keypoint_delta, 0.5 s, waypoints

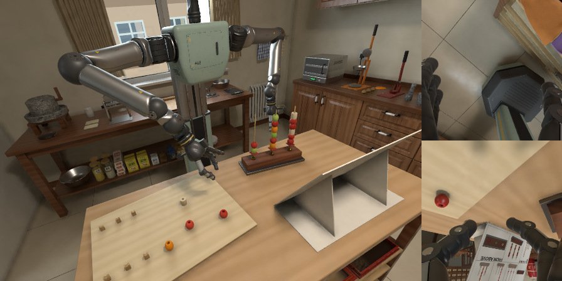R -34 472 582, 53 84 -14, 26 0 97, 37, tips 0 -28 145, 23 100 131, 0 27 147, -23 98 133. L 377 621 1216, 11 99 -13, -45 -7 -89, 126, tips 0 76 145, 23 -74 147, 0 -74 147, -23 -74 147. Base. Camera 1431, -5 50 87, 100 9 0

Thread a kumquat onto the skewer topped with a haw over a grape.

R380530349500499504498499495t500500500i500503497m500500500r500504496 L500500500 B500500500
